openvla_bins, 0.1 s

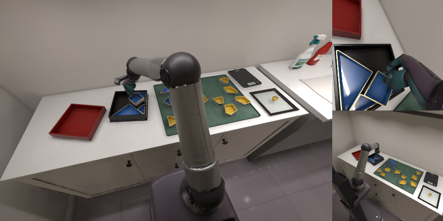R -208 -94 803, 14 72 68, -74 -38 56, 0, tips 15 39 124, 24 52 125, 6 52 124, -10 42 56, -22 42 51. Base. Camera 652, 0 -63 -77

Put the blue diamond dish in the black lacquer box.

128 132 133 128 127 128 0 128 128 128 128 128 128 128 128 128 128 128 128 128 128 128 128 128 128
